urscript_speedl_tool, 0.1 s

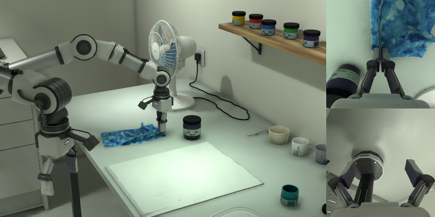R -250 568 953, 0 100 -1, -33 -1 -94, 96. L -18 775 1719, -1 100 0, -56 -1 83, 1. Camera 806, -1 37 93, 100 2 0

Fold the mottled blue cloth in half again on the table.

speedl(in_tool([0.000, 0.001, 0.000, 0.00, 0.00, 0.00]), a=5) # right
rq_move(0) # right
speedl(in_tool([0.003, -0.015, 0.006, 0.03, -0.04, 0.02]), a=5) # left
rq_move(211) # left
